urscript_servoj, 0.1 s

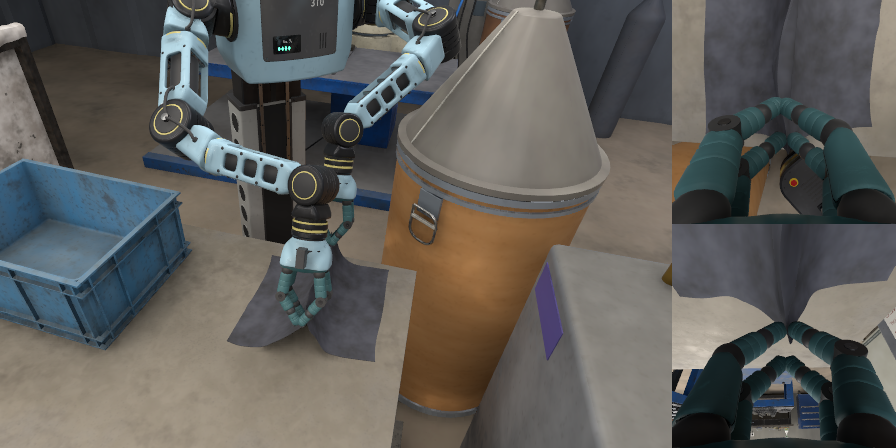R joints 48 26 -50 71 -158 82 164, 631 -265 818, 37 -30 -88, 66 75 3, 0, tips 18 -5 132, 19 11 132, -19 7 132, -19 -4 132. L joints 90 -1 -118 84 -111 47 -34, 472 -113 819, 31 -25 -92, -66 -75 -2, 0, tips 19 2 131, 19 -7 133, -19 -5 132, -19 11 131. Torso joints 691. Camera 1071 -491 1386, -67 43 -60, 51 86 5
servoj([0.8353, 0.4472, -0.8749, 1.2329, -2.7576, 1.4321, 2.8639]) # right
rq_move(255) # right
set_thumb([0.018, -0.005, 0.132]) # right
set_index([0.019, 0.011, 0.132]) # right
set_middle([-0.019, 0.007, 0.132]) # right
set_ring([-0.019, -0.004, 0.132]) # right
servoj([1.5627, -0.0089, -2.0617, 1.4677, -1.9295, 0.8228, -0.5937]) # left
rq_move(255) # left
set_thumb([0.019, 0.002, 0.131]) # left
set_index([0.019, -0.007, 0.133]) # left
set_middle([-0.019, -0.005, 0.132]) # left
set_ring([-0.019, 0.011, 0.131]) # left
set_torso([0.691])

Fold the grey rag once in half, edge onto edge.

servoj([0.9532, 0.3629, -0.8541, 1.1657, -2.7410, 1.4799, 2.8447]) # right
set_thumb([0.018, 0.013, 0.123]) # right
set_index([0.019, -0.015, 0.119]) # right
set_middle([-0.019, -0.016, 0.118]) # right
set_ring([-0.019, 0.019, 0.118]) # right
servoj([1.6774, 0.0875, -2.0096, 1.5421, -1.8340, 0.8873, -0.6941]) # left
set_thumb([0.019, -0.028, 0.108]) # left
set_index([0.019, 0.036, 0.095]) # left
set_middle([-0.019, 0.036, 0.095]) # left
set_ring([-0.019, -0.032, 0.097]) # left
